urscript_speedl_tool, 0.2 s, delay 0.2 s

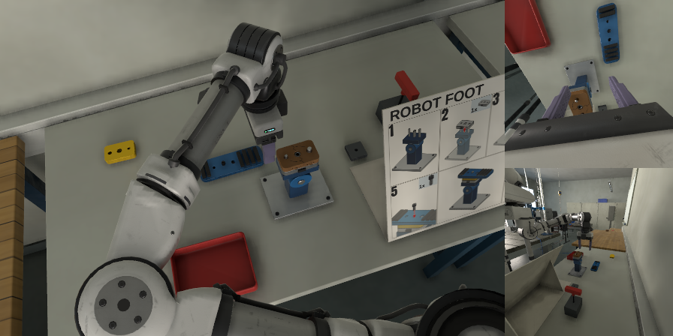R -26 600 410, -1 100 0, -28 0 96, 72. Base. Camera 785, -7 86 50, 100 8 0

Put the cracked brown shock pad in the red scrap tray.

speedl(in_tool([-0.094, -0.050, -0.016, 0.00, 0.00, 0.00]), a=5)
rq_move(88)
set_base([0.000, 0.000, 0.00])
